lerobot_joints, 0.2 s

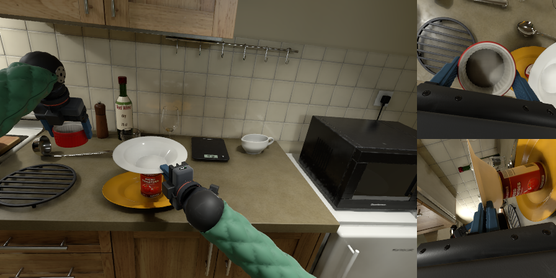R joints 49 -7 -51 82 -13 -42 133, 924 353 156, 86 50 -8, -7 -5 -100, 3. L joints 82 52 -62 63 72 -83 7, 1006 633 217, 39 0 -92, 0 -100 0, 89. Torso joints 687. Camera 350 313 538, 89 -12 -43, -8 -99 10
{"right_j1.pos": 48.7, "right_j2.pos": -7.0, "right_j3.pos": -51.2, "right_j4.pos": 82.0, "right_j5.pos": -12.7, "right_j6.pos": -42.3, "right_j7.pos": 132.6, "right_grip.pos": 2, "left_j1.pos": 81.8, "left_j2.pos": 52.1, "left_j3.pos": -62.4, "left_j4.pos": 62.6, "left_j5.pos": 72.1, "left_j6.pos": -82.6, "left_j7.pos": 7.0, "left_grip.pos": 81, "t1.pos": 686.7}

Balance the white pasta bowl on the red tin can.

{"right_j1.pos": 48.6, "right_j2.pos": -7.0, "right_j3.pos": -51.2, "right_j4.pos": 82.0, "right_j5.pos": -13.2, "right_j6.pos": -42.0, "right_j7.pos": 132.7, "right_grip.pos": 15, "left_j1.pos": 81.8, "left_j2.pos": 52.2, "left_j3.pos": -62.4, "left_j4.pos": 62.6, "left_j5.pos": 72.1, "left_j6.pos": -82.6, "left_j7.pos": 7.0, "left_grip.pos": 72, "t1.pos": 686.8}
